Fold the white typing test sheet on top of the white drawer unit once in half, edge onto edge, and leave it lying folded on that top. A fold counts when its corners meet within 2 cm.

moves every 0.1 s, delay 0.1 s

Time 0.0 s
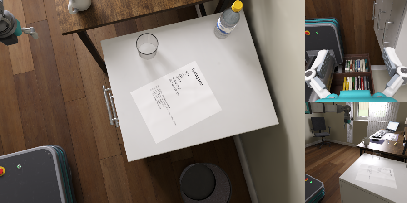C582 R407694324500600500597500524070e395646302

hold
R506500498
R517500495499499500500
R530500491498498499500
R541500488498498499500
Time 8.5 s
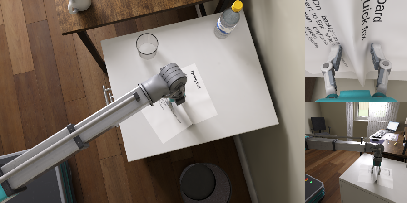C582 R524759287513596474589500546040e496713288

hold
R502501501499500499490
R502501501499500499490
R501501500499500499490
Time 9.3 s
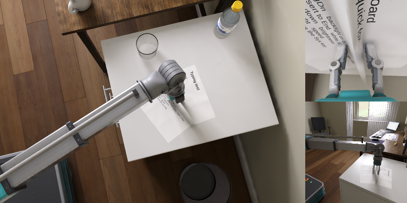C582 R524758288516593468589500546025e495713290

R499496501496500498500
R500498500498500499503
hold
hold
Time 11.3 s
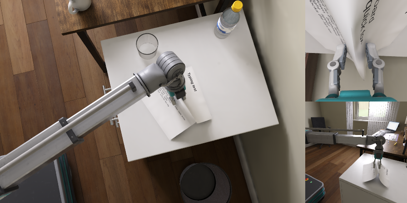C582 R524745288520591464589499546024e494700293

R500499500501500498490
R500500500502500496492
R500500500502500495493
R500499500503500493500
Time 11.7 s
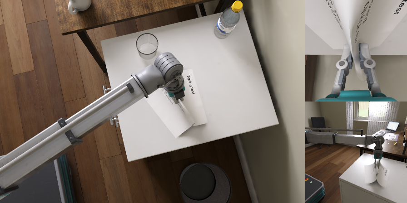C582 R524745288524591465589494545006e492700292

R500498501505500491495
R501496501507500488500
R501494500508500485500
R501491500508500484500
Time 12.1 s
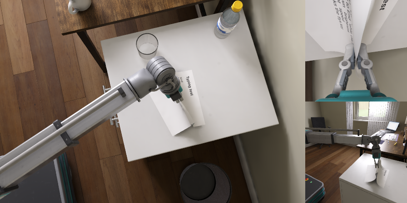C582 R525743288538588473587477544002e486700289

R501489500509500483500
R501488500509500483500
R501487500508499484500
R501485501508499483500
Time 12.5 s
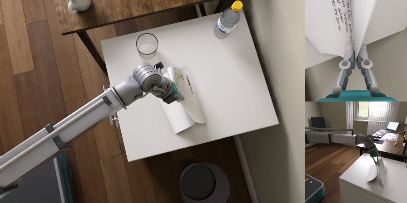C582 R525739288559579484577450539002e477700283

R501483501509500483500
R500481500509500484500
R501479500508500484500
R501478500508500483500
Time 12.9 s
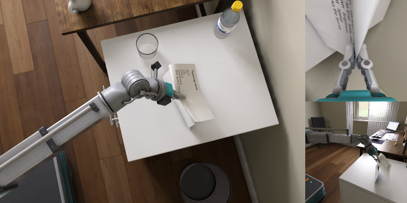C582 R526731288577564493562428532002e468700279

R501477501508500483500
R500477501508500485500
R500480501507500487500
R500488500504500492500
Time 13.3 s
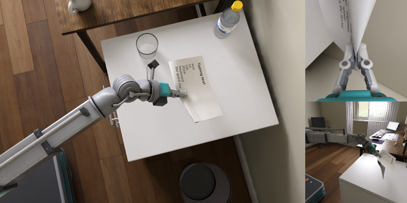C582 R526722289590544499543413522002e462700275

hold
hold
R500499500
hold
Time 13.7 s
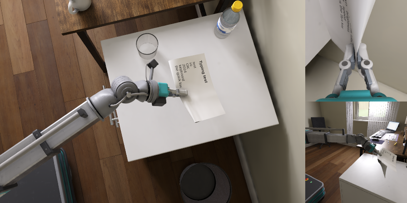C582 R526720289592540500539410520002e460700275

R500501500
R500508500e500508500
R500517500e500517499
R500524500e501522500
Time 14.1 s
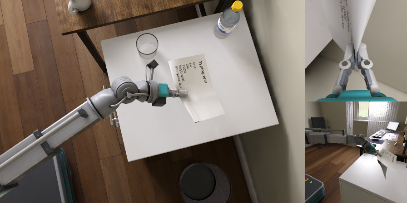C582 R526722289592540500539410520002e460702275

R500526500e501522500
R500526500e501522500
R500523500e500521500
R500516500e499519499
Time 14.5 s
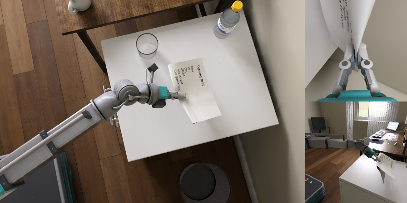C582 R526733289591541500540411520002e461712275

R500507500e499509500
hold
hold
hold
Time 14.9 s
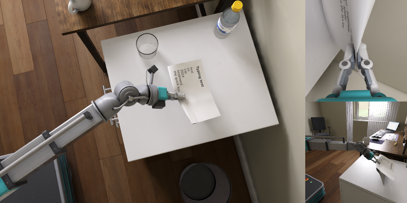C582 R526736289592540500539410520002e460716275

hold
hold
R499503499499500502500
R497507499498500504510
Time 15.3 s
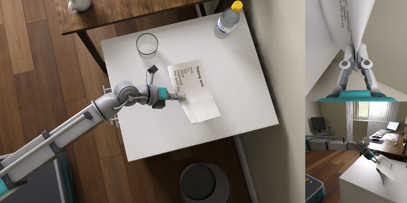C582 R526736289591541500540410520002e460716275

R496510498497500507508
R496513498495500508521
R496514498495500509500
R497514499495500510529
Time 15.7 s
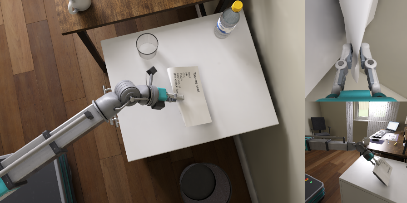C582 R524741288587550498549417525012e461716275

R498514499495500510500
R498513499495500510533
R499512499495500509500
R499511499495500509531
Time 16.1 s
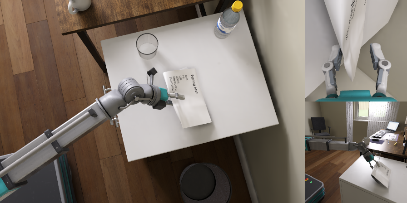C582 R523747287577563493562428532047e465716277

R499511499496500509500
R498510500496500508500
R498508499496500507500
R497506498497500506500
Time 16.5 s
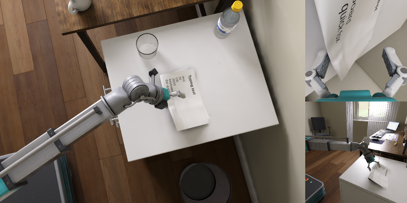C582 R522751287570571489569437536070e467716278

R493503496
R489501494
R485499492
R483498491501500498493
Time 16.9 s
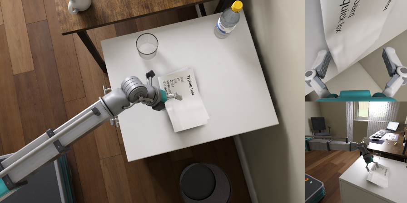C582 R519752285567573488572441537070e466717277

R483493491503500495500
R485490493504500492479
R490488495505500490500
R495489497505500490500
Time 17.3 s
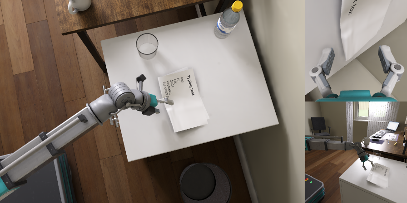C582 R512749282573567491566433534057e457716272

R498493499503500494500
hold
R500499500
hold
